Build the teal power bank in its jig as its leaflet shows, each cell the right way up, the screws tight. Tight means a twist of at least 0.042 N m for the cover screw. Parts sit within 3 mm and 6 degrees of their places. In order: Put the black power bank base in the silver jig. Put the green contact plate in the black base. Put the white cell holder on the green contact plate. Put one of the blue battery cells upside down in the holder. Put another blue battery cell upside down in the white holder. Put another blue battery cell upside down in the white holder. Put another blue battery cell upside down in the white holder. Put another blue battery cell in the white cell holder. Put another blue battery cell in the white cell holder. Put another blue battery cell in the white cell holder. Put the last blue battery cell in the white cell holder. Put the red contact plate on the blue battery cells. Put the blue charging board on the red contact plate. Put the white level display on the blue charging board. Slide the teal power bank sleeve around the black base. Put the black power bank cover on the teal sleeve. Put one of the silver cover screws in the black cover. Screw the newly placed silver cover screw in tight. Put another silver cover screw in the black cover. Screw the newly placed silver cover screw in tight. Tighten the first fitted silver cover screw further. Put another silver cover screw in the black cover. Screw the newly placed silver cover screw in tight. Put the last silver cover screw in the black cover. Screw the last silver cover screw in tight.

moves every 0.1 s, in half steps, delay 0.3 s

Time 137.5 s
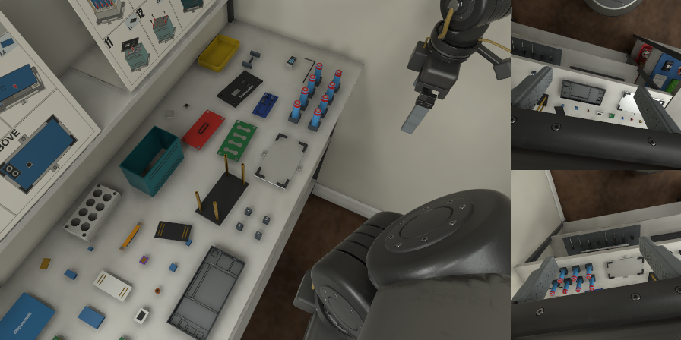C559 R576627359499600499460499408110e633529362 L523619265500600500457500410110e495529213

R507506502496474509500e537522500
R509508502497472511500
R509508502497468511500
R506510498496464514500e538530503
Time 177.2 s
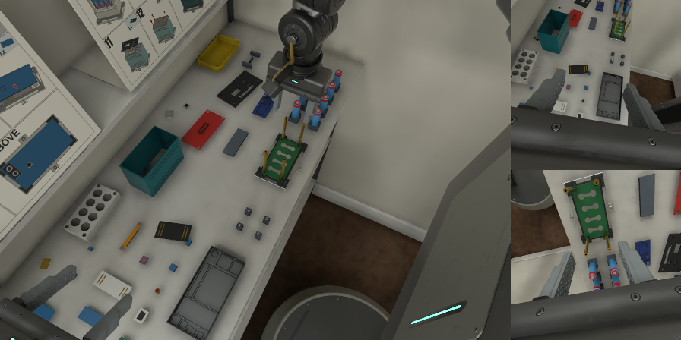C559 R523645372499600501411499546054e563549407 L451622277535557574590500457078e445573165

R525442559500500500496
R524448554
R522456546
R516468533e528480496
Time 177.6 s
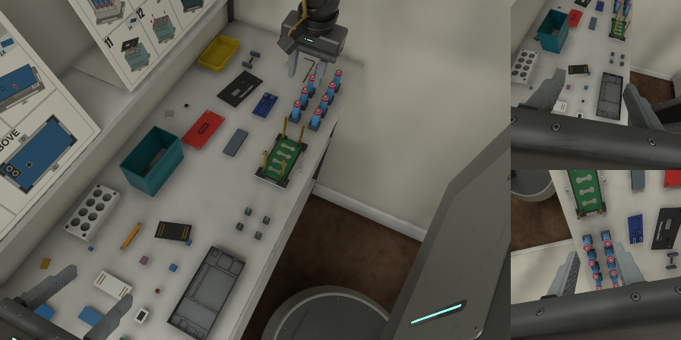C559 R529633385499600500411499545042e579543410 L452622277535557574590500457078e445573165

R508480521
hold
R501498502500500500503
hold
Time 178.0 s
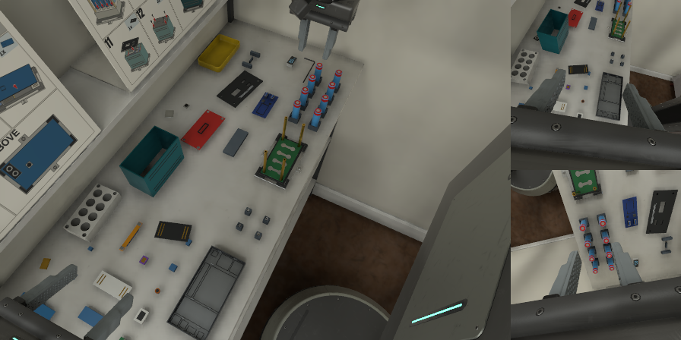C559 R533625394499600500411499546042e589539410 L452622277535557574590500457078e445573165

hold
R500500500502500499495
hold
hold
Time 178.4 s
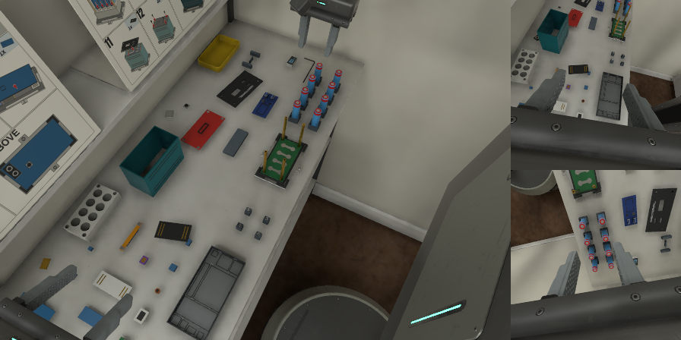C559 R533624394499600500411499546045e590538410 L452622277535557574590500457078e445573165

R500502500 L500504500
R502512499e500514500 L500514500e500514500
R502528499e500530500 L500528500e500530500
R500544500e500544500 L500542500e500542500
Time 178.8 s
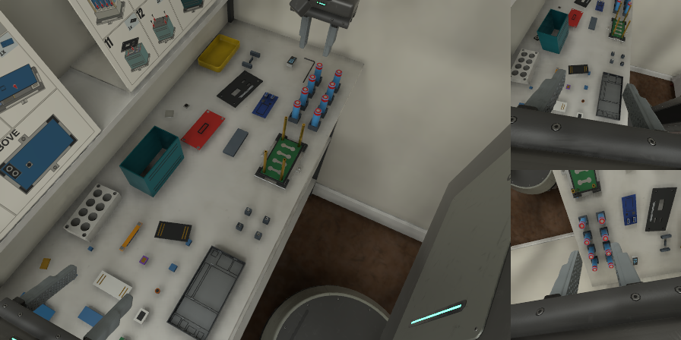C559 R533624394499600501411499546040e590538410 L451622277535557574590500457078e445573165

R498552501e498550501 L500552500e500548500
R500556500e499552502 L500556500e500550500
R500548500e501546502 L500548500e500546500
R502542499e500542500 L500542500e500542500
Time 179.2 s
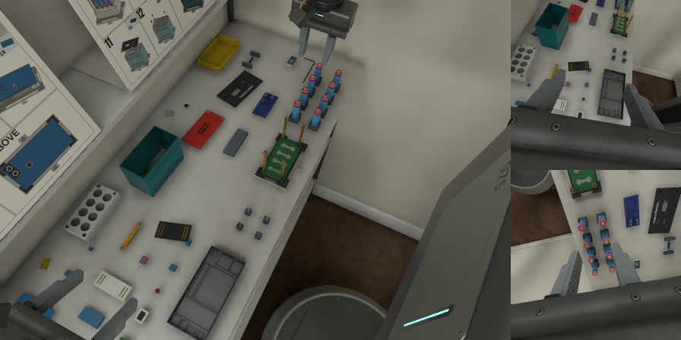C559 R533631394499600501411499546040e590544410 L452629277535557574590500457078e445578165

R502538499e500540500 L502538499e500540500
R502540499e500540500 L502538499e500540500
R500540500e500540500 L500540500e500540500
R500540500e500540500 L500540500e500540500
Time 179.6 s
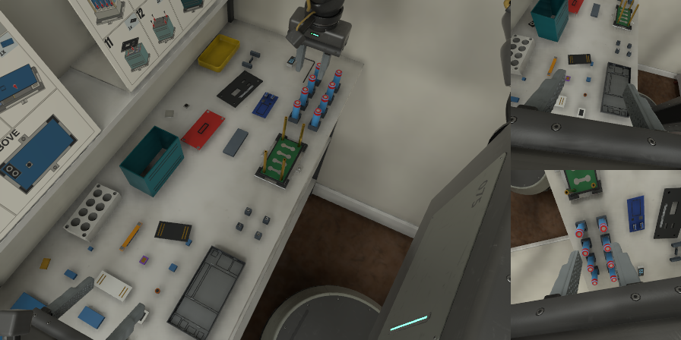C559 R533641394499600501411499545040e590554410 L451639277535557574590500457078e445588165

R500538500e500538500 L500538500e500538500
R500534500e500536500 L500534500e500536500
R500526500e501530498 L500526500e500532500
R500514500e503520497 L500514500e501522498
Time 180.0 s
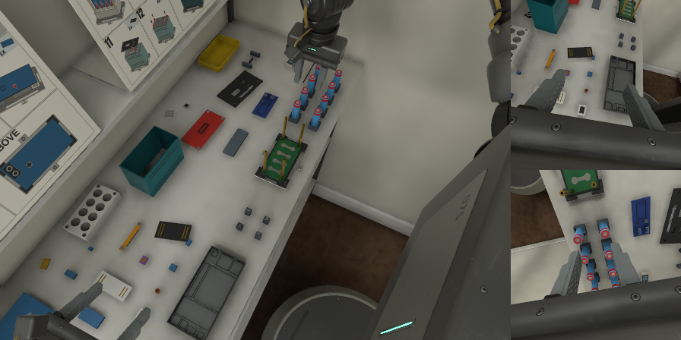C559 R533650394499600501411499545040e590562410 L452647277535557574590500457078e445596165

hold
hold
hold
hold
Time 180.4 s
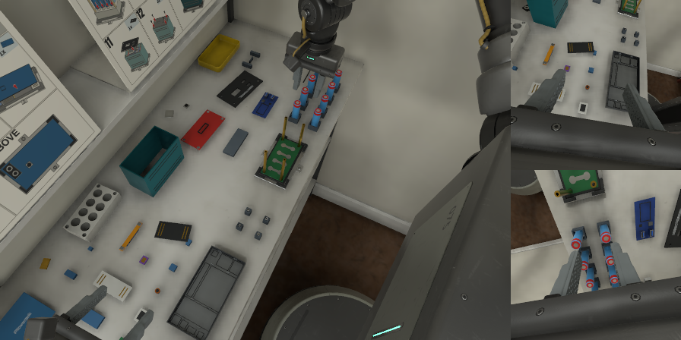C559 R533654394499600501411499546040e590568410 L451652277535557574590500457078e445603165

L497506505502500499500
L493512510504500499503
L485522521507498496500
L477532529511498495500
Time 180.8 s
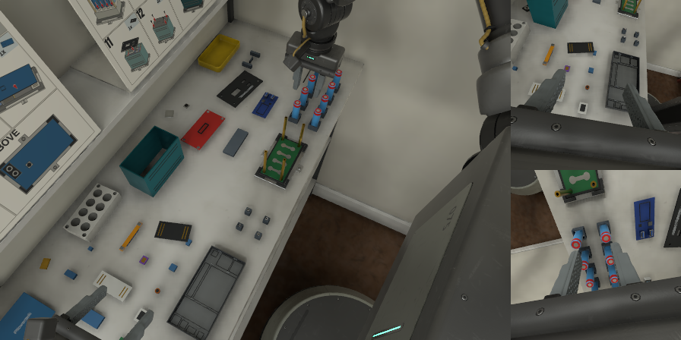C559 R533654394499600501411499545040e590568410 L451651277535557574590500457078e445603165

L469540538515498494500
L464544542518498491493
L463544544518498491500
L462540542519498493500
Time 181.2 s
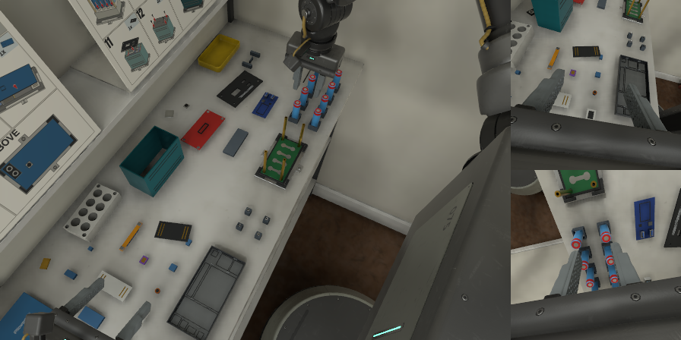C559 R533654394499600501411499545040e590568410 L448657282536552578591500458081e444606168

L454532542513498496500
L447526538506498498500
L441520540502498499500
L438518539
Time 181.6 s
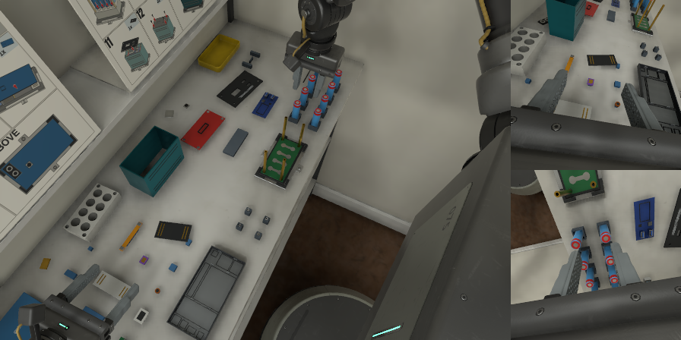C559 R533654394499600501411499545040e590568410 L440665291538539584591500459074e441615176

L436516539
L436514539
L443514535
L453512530
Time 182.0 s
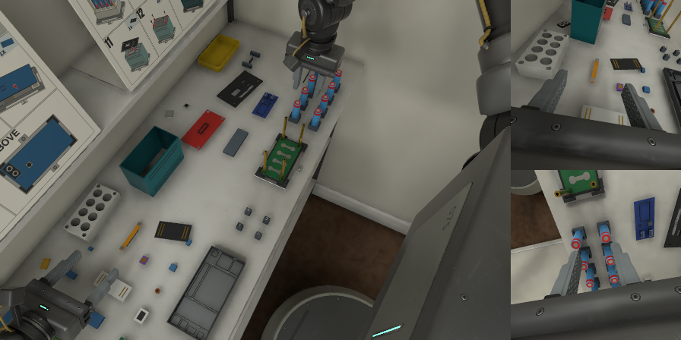C559 R533654394499600501411499545040e590568410 L427670299538537585591500459074e437619187

L466508520
L481504512
L491502505
hold
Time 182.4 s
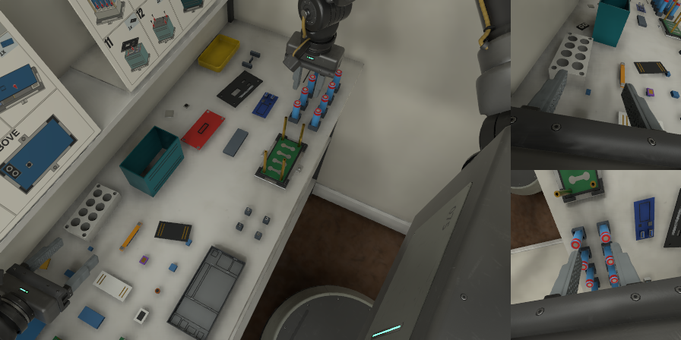C559 R533654395499600501411499545040e590568410 L416672306538537585591500459074e434620200

hold
L497502503
L492504509
L485508515500498500500
L481510522500498500503
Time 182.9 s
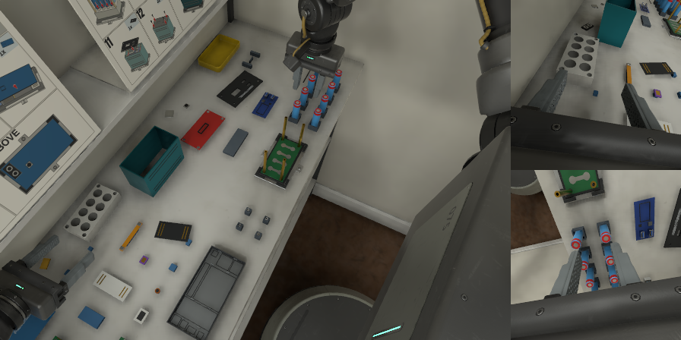C559 R533654394499600501411499545040e590568410 L414673307537537585591500460074e434621203

L484512530
L487512535500498500500
L497514538500498500495
L507514538
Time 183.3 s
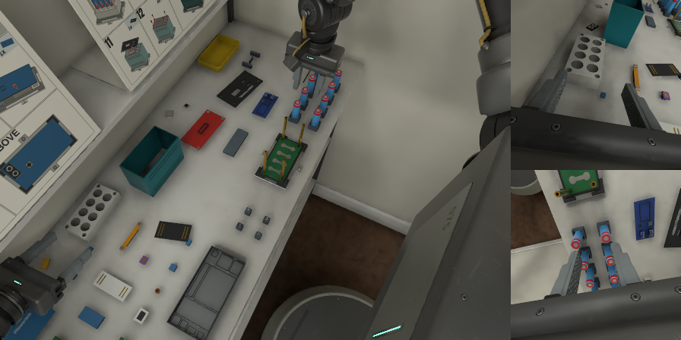C559 R533654394499600501411499545040e590568410 L412674309537537585592500460074e434622208

L514514540
L515516539
L518516541
L517514537
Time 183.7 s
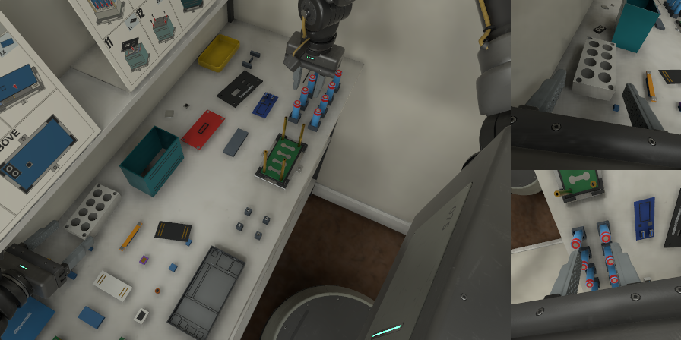C559 R533654395499600501411499545040e590568410 L411677318536537585592500461073e434624216

L516510533
L517508529
L512506521500500500503
L506504515
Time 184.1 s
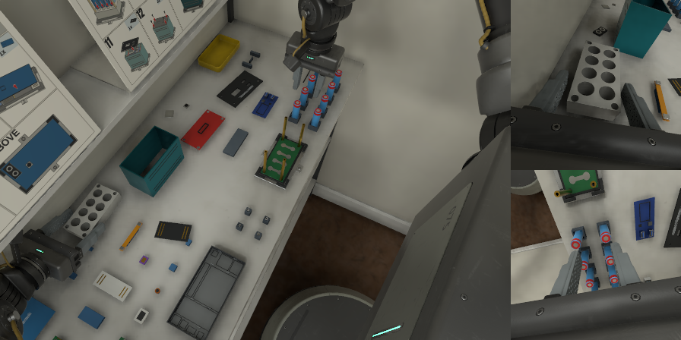C559 R533654395499600501411499545040e590568410 L414680326536537585592500461072e435627223

hold
L500500500500500500495
L499500498
hold
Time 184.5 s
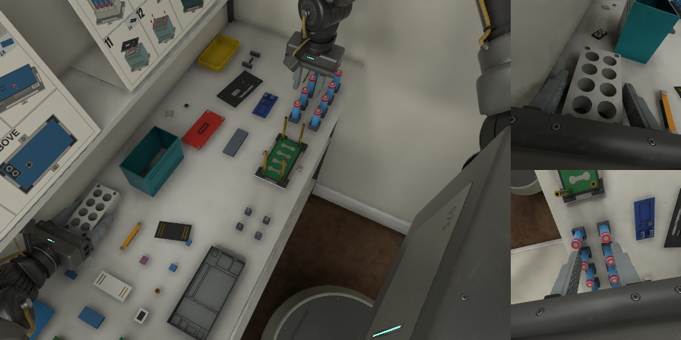C559 R533654394499600501411499545040e590568410 L416682331536537585592500461075e436628227

hold
hold
L500500500500500500477
hold
hold
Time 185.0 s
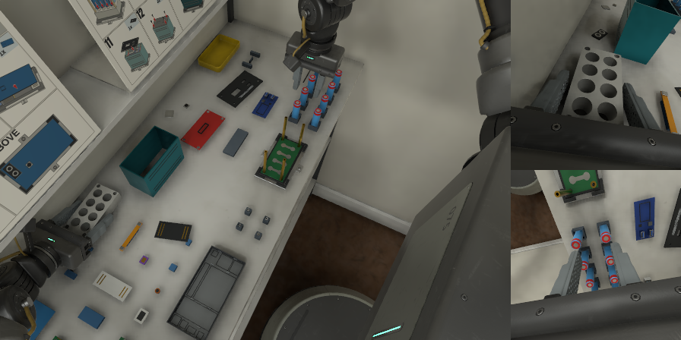C559 R533654394499600501411499545040e590568410 L416682331536537585592500461070e436628227

hold
hold
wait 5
L500492500
L501482498
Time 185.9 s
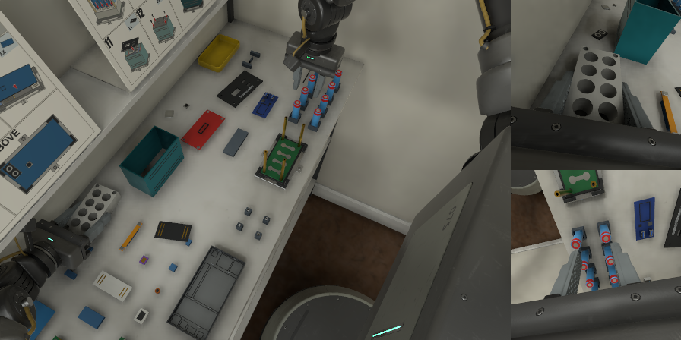C559 R533654394499600501411499545040e590568410 L416682331536537585592500461058e436628227

L510470493
L523464487
L540470480
L559480475
L573490471
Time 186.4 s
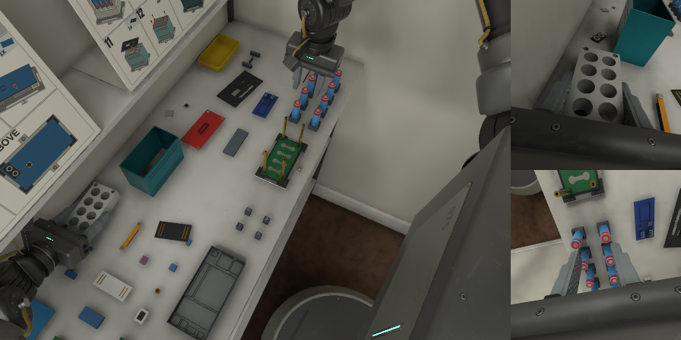C559 R533654395499600501411499545040e590568410 L417679331536537585592500461058e435626224

L576494468
L575498466
L575500464e505500446
L576496468
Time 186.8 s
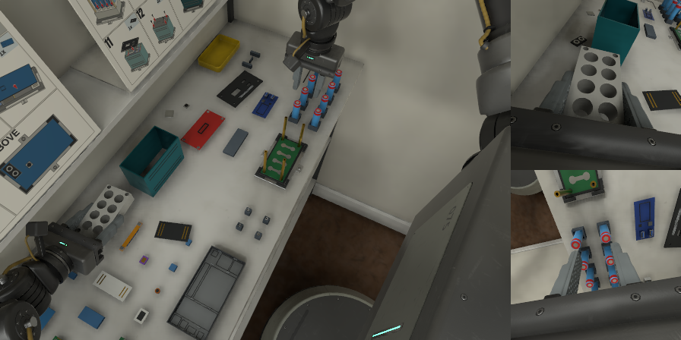C559 R533654394499600501411499545040e590568410 L428674326536538585592500461058e434625212

L576490476
L576482491500502500500
L575470508500504500500
L573464521500506500500
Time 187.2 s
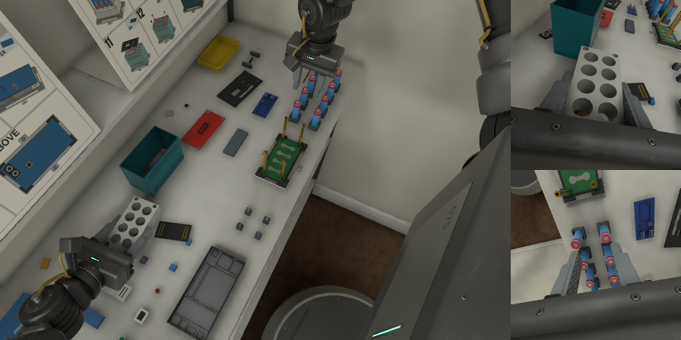C559 R533654394499600501411499545040e590568410 L444674319536537586592500461058e435625201

L572462527500506500500
L570462528500506500500
L566462527
L566462527499506498500
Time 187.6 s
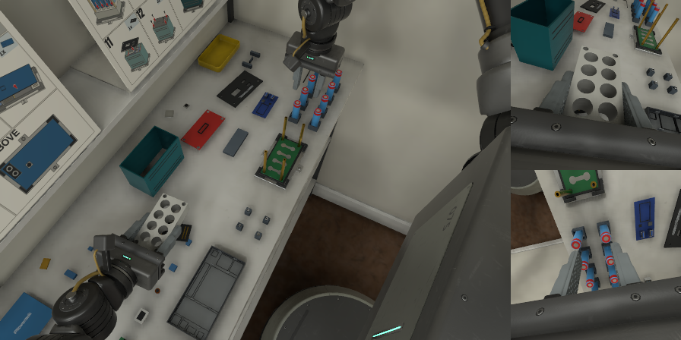C559 R533654394499600501411499546040e590568410 L460668319538538585591500459058e436625199

L567464529e494488543
L566468535502504499500
L564476542
L564484548
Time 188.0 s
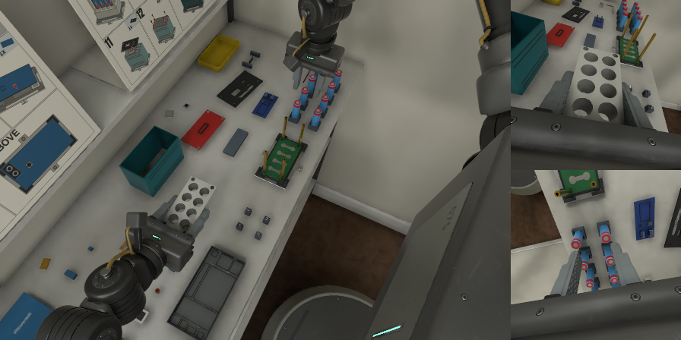C559 R533654394499600501411499545040e590568410 L474661325541538583590500456058e434624206

L562488551
L563492553e508502579
L564494555
L563492553
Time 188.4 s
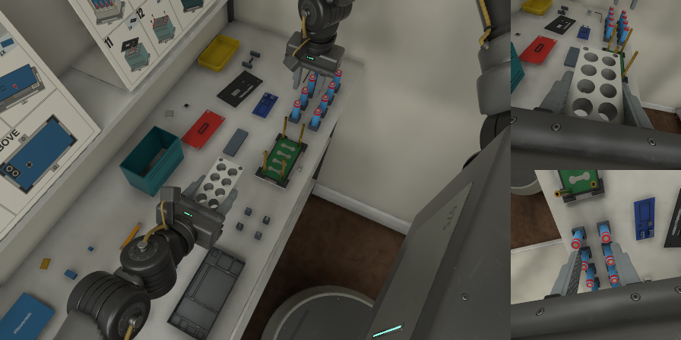C559 R533654394499600501411499545040e590568410 L488655334542537583589500455058e434624218

L561490551
L561492553
L560494556
L558496556
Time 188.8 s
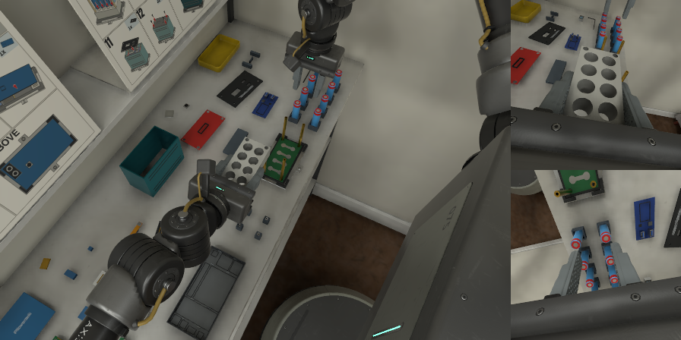C559 R533654395499600501411499545040e590568410 L501654345542537583589500454058e437625235

L555498559
L544504552
L534510544500500500500
L520514526
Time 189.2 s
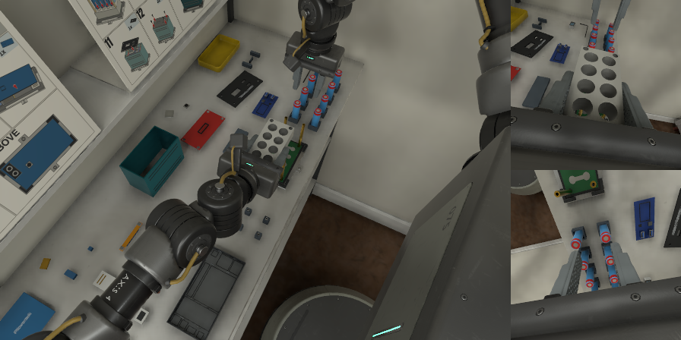C559 R533654394499600501411499545040e590568410 L513653357542537583589500454058e442626251

L507512510
L501508502
hold
hold
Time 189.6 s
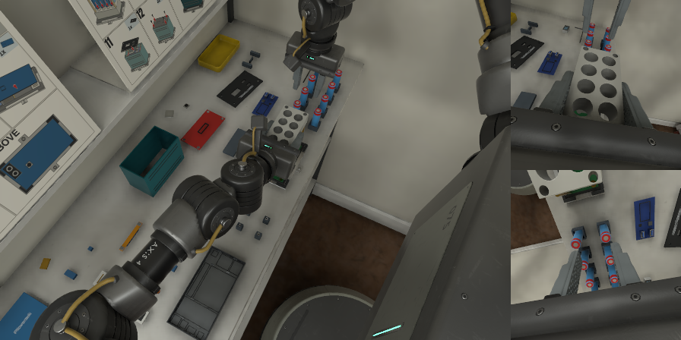C559 R533654395499600501411499545040e590568410 L521655366542537583589500454058e448628262

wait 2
L500500500
hold
L502502499
hold
L502502499
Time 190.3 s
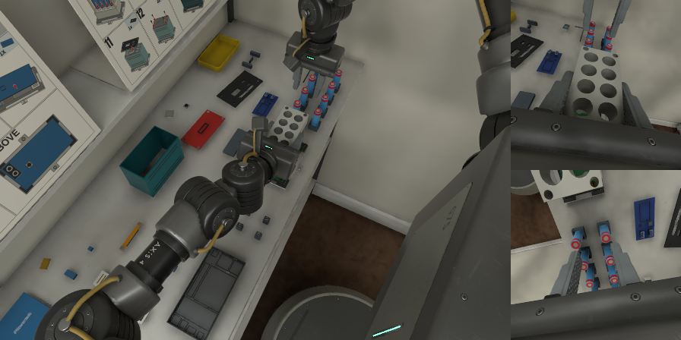C559 R533654394499600501411499545040e590568410 L521656367542537583589500454058e449629262

L502502499
hold
hold
hold
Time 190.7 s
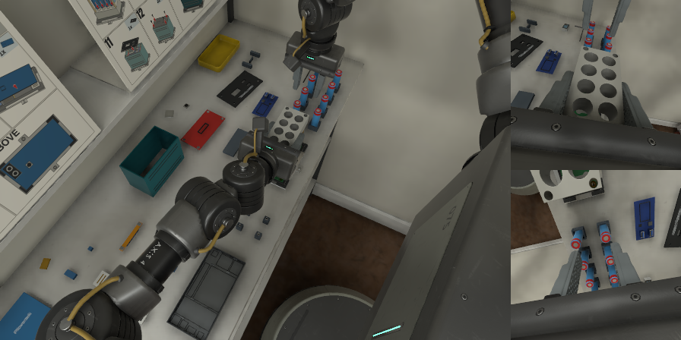C559 R533654395499600501411499545040e590568410 L521656367542537583589500454058e449629262

hold
L499500498500502500500
hold
L500502500
L500504500
hold
L499504498
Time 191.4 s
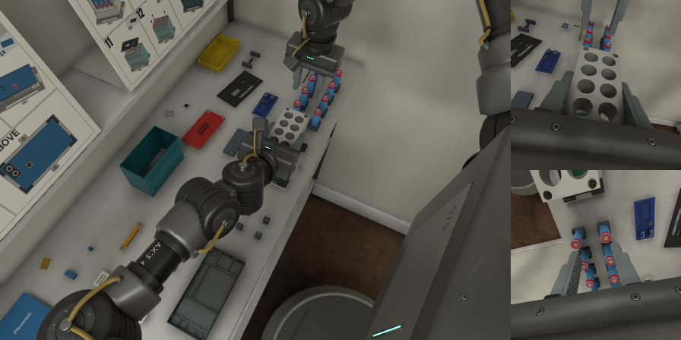C559 R533654395499600501411499545040e590568410 L521657366543537582589500454058e449629262

hold
L500506500e501496502
L500508500
L500510500
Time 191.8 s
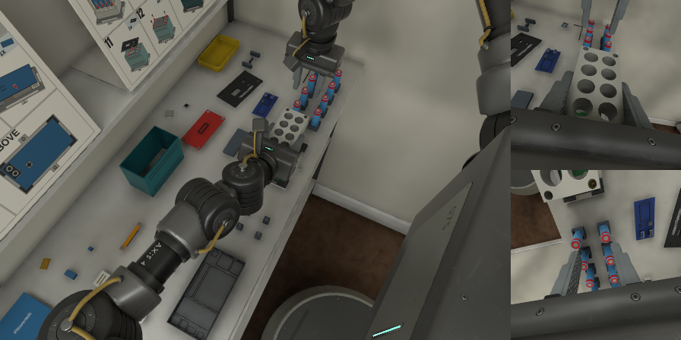C559 R533654395499600501411499545040e590568410 L521657366543537582589500454058e449630262

L499512498
L499512498
L499512498
L500510500
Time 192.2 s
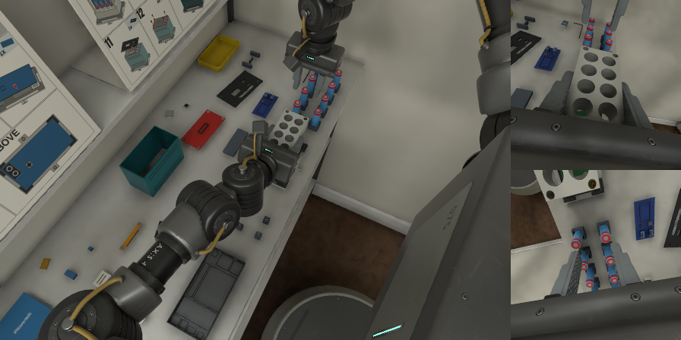C559 R533654395499600501411499545040e590568410 L521659366543537582589500454058e449630262

L500510500
L500510500
L499512498
L501512498
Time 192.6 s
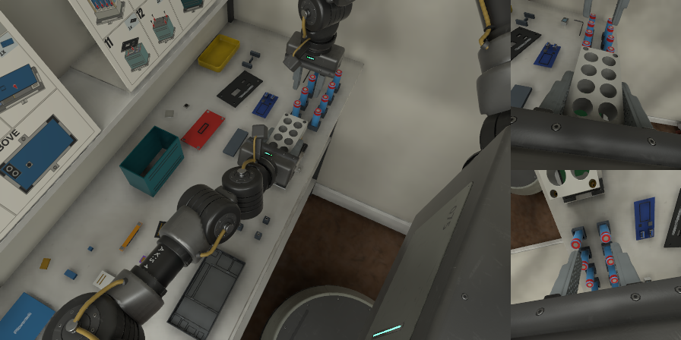C559 R533654395499600501411499545040e590568410 L521662366543537582589500454058e450632261

L500512500
L500510500
L500510500
L502510499
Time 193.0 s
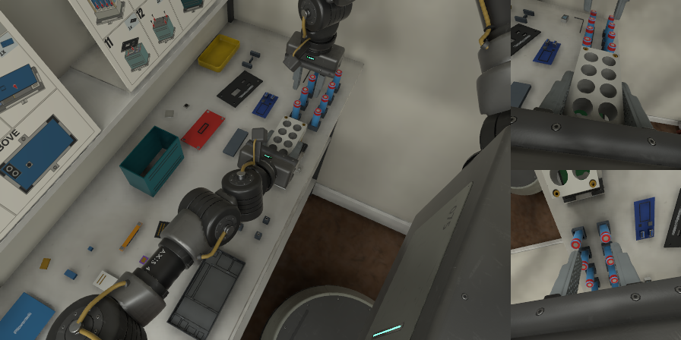C559 R533654395499600501411499545040e590568410 L521664366543537582589500454058e450634261

L500510500
L500510500
L499512498
L501512498
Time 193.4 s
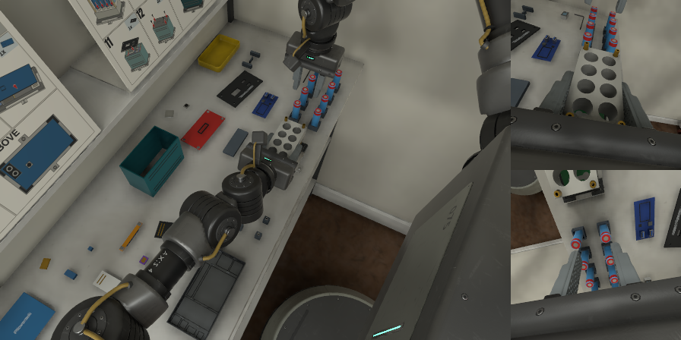C559 R533654395499600501411499545040e590568410 L521667366543537582589500454058e451636260

L500512500
L500512500
L500512500
L500510500
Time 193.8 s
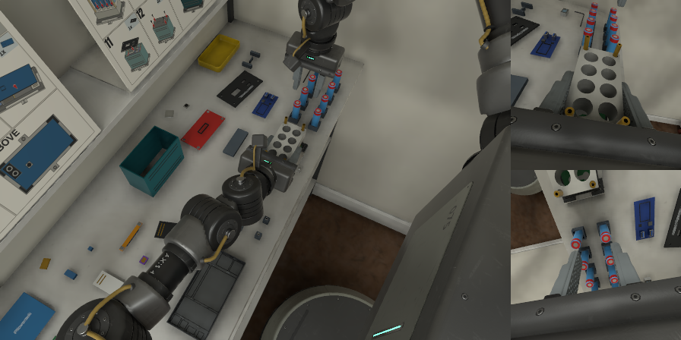C559 R533654395499600501411499545040e590568410 L521669366543537582589500454058e451637260

L500510500
L500512500
L500512500
L499510498
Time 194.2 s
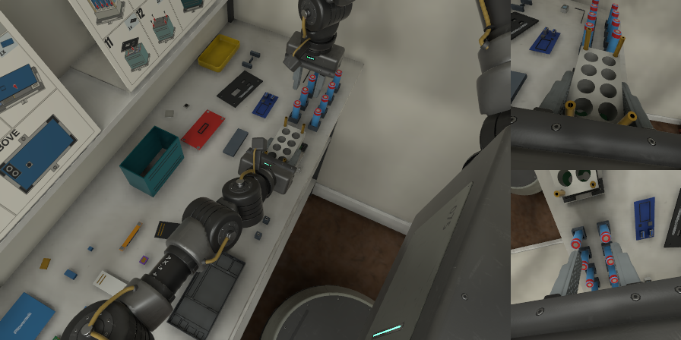C559 R533654395499600501411499545040e590568410 L521672367543537582589500454058e452639260

L499510498
L499512498
L502512499
L502512499
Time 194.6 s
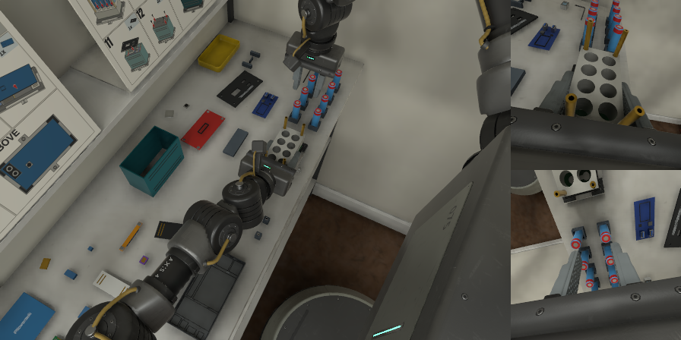C559 R533654395499600501411499545040e590568410 L521674366543537582589500454058e453641259

L502510499
L500510500
L500512500
L498510501
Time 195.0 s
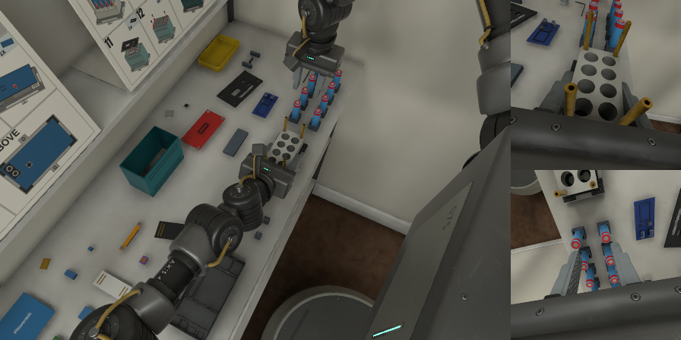C559 R533654395499600501411499545040e590568410 L521677366543537582589500454058e453642259

hold
L500500500
hold
hold
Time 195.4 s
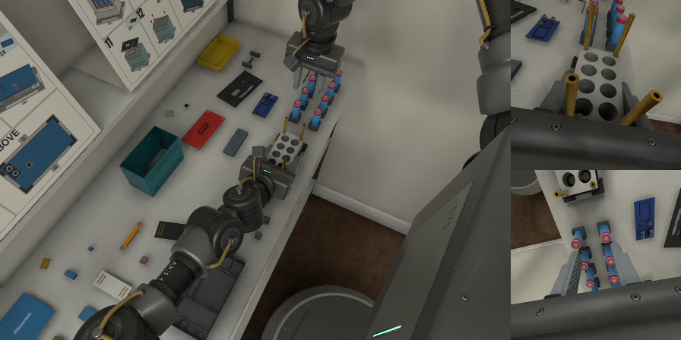C559 R533654394499600501411499545040e590568410 L521678367543537582589500454058e454644259

hold
hold
hold
L499500498500500500514
L498500499
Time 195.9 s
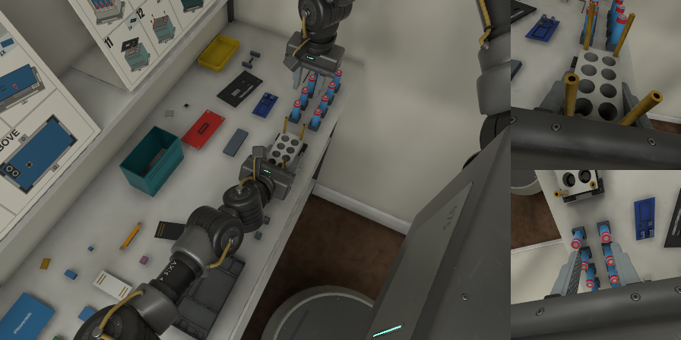C559 R533654395499600501411499545040e590568410 L521678366543537582589500454058e454644259

L498498499
hold
hold
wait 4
L495494489
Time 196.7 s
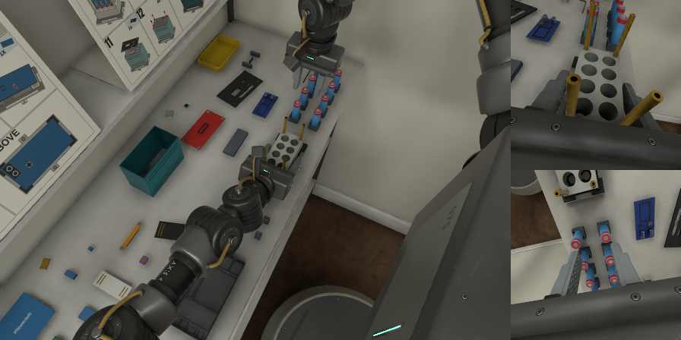C559 R533654395499600501411499545040e590568410 L521678366543537582589500454072e454643259

L490488478
L486484473
L488486474
L493492483
hold
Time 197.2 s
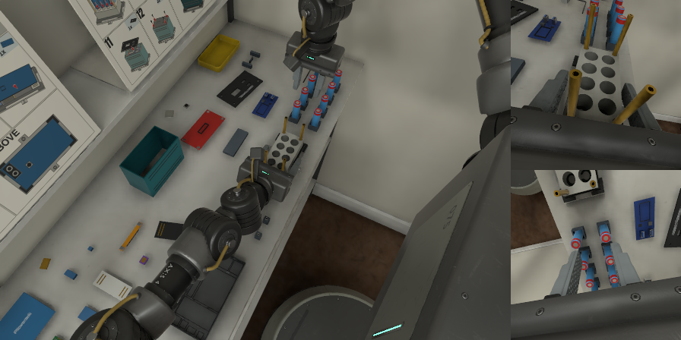C559 R533654395499600501411499545040e590568410 L520677364543537582589500454072e452643257

hold
hold
L500498500
R500492500e500492500 L500492500e501492502
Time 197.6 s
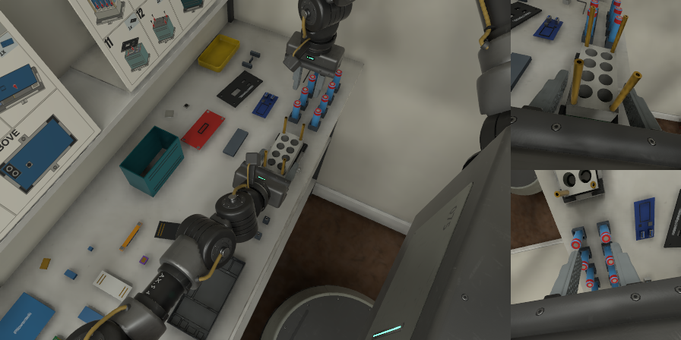C559 R533654394499600501411499545040e590568410 L518675361543537582589500454072e450642254

R500478500e500480500 L502478499e500478500
R500464500e500464500 L502464499e500464500
R501452498e500456500 L502452499e498454501
R499444498e501450498 L499444498e496448501
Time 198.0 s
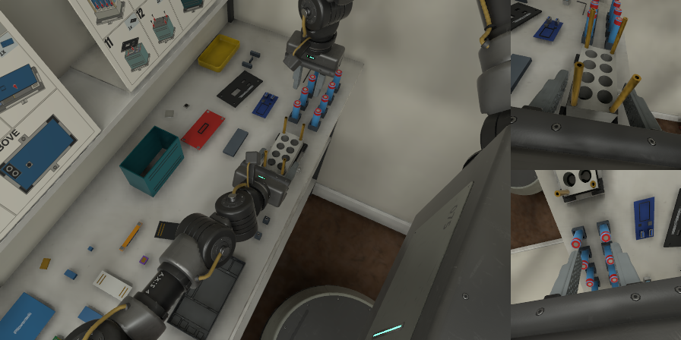C559 R533653395499600501411499545040e590568410 L518674361543537582589500454072e450641254

R500448500e501452498 L499448498e498452501
R500456500e500456500 L500456500e500456500
R500460500e500458500 L500460500e502458499
R500456500e500456500 L500456500e500456500
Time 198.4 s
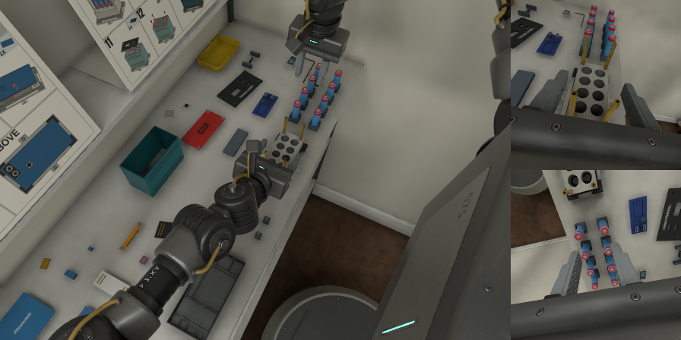C559 R533643395499600501411499545040e590559410 L518664361543537582589500454072e449632254

R500456500e500456500 L500456500e500456500
R499456498e500456500 L500456500e500456500
R501458498e500458500 L500456500e500458500
R500458500e500458500 L500458500e500458500
